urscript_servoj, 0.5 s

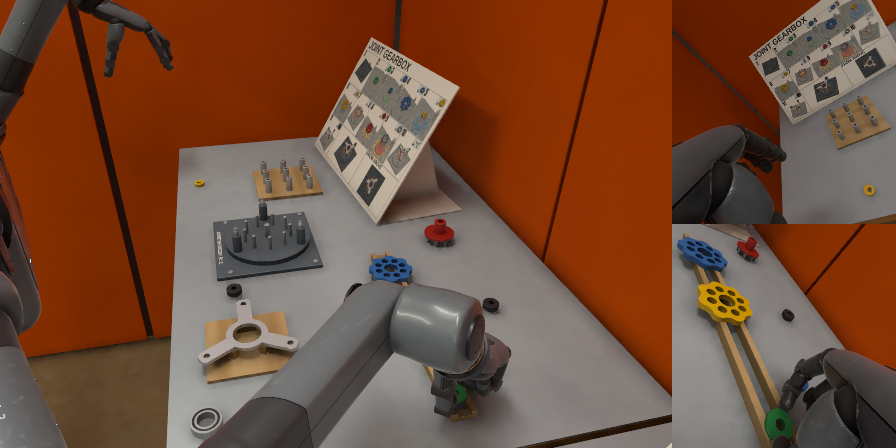R joints 3 74 -11 113 65 -53 12, 550 -381 15, 0 -1 -100, 96 29 0, 13, tips 17 26 108, 26 65 109, 6 44 69, -13 40 61. L joints -3 60 48 131 76 -107 17, 398 458 258, 0 0 -100, -100 0 0, 96, tips 17 13 122, 29 -106 123, 6 -107 125, -18 -107 121. Torso joints 555. Base. Camera 170 -708 559, 44 73 -52, 86 -51 0
servoj([0.0598, 1.2854, -0.1936, 1.9767, 1.1287, -0.9317, 0.2062]) # right
rq_move(222) # right
set_thumb([0.017, 0.026, 0.108]) # right
set_index([0.026, 0.065, 0.109]) # right
set_middle([0.006, 0.044, 0.069]) # right
set_ring([-0.013, 0.040, 0.061]) # right
servoj([-0.0514, 1.0522, 0.8365, 2.2861, 1.3216, -1.8722, 0.3018]) # left
rq_move(0) # left
set_thumb([0.017, 0.013, 0.122]) # left
set_index([0.029, -0.106, 0.123]) # left
set_middle([0.006, -0.107, 0.125]) # left
set_ring([-0.018, -0.107, 0.121]) # left
set_torso([0.555])
set_base([0.000, 0.000, 0.0000])

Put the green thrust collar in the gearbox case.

servoj([0.1170, 1.3092, -0.1853, 2.0765, 1.1599, -1.0103, 0.2477]) # right
rq_move(255) # right
set_thumb([0.018, 0.029, 0.106]) # right
set_index([0.026, 0.061, 0.107]) # right
set_middle([0.006, 0.044, 0.064]) # right
set_ring([-0.013, 0.041, 0.057]) # right
servoj([-0.0512, 1.0525, 0.8358, 2.2850, 1.3215, -1.8718, 0.3015]) # left
set_base([0.000, 0.000, -0.0003])
